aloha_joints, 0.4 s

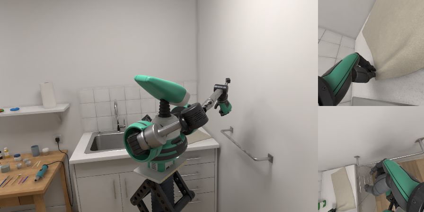R joints 121 -16 -78 76 -59 62 -83, 180 352 1311, -71 45 -54, 70 38 -60, 21, tips 15 22 124, 15 72 125, 6 44 74, -10 40 66, -22 39 60. L joints -50 3 140 55 67 -75 -94, -503 560 951, -33 22 -92, -48 -88 -4, 0, tips 16 -41 125, 23 -55 127, 6 -42 121, -12 -47 121, -28 -49 109. Torso joints 347. Camera 705 -942 1689, -59 77 -24, 80 60 -5
[-0.864, 0.060, 2.448, 0.954, 1.168, -1.301, -1.641, 0.00, 0.016, -0.041, 0.125, 0.023, -0.055, 0.127, 0.006, -0.042, 0.121, -0.012, -0.047, 0.121, -0.028, -0.049, 0.109, 2.108, -0.286, -1.369, 1.318, -1.027, 1.077, -1.451, 0.22, 0.015, 0.022, 0.124, 0.015, 0.072, 0.125, 0.006, 0.044, 0.074, -0.010, 0.040, 0.066, -0.022, 0.039, 0.060, 0.347]

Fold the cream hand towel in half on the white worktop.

[-0.918, 0.100, 2.438, 0.798, 1.205, -1.271, -1.741, 0.00, 0.021, -0.083, 0.099, 0.018, -0.026, 0.113, 0.005, -0.039, 0.119, -0.012, -0.048, 0.121, -0.028, -0.049, 0.109, 2.109, -0.287, -1.369, 1.317, -1.027, 1.078, -1.451, 0.22, 0.015, 0.022, 0.124, 0.015, 0.072, 0.125, 0.006, 0.044, 0.074, -0.010, 0.040, 0.065, -0.021, 0.039, 0.060, 0.347]
